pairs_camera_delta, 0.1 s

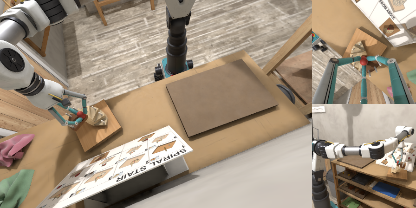R -292 41 544, 10 42 90, -81 56 -17, 21, tips 0 -17 199, 14 8 199, -15 8 199. Base. Camera 621, -10 -43 -90

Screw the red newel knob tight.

position x=+0 y=+1 z=+0 rotation rx=+1.3 ry=+5.3 rz=+11.2 grip=-16 thumb thumb_x=+0 thumb_y=+17 thumb_z=-6 index index_x=-19 index_y=-11 index_z=-8 middle middle_x=+19 middle_y=-12 middle_z=-8 | base forward=+0 left=+0 turn_left=+0.0
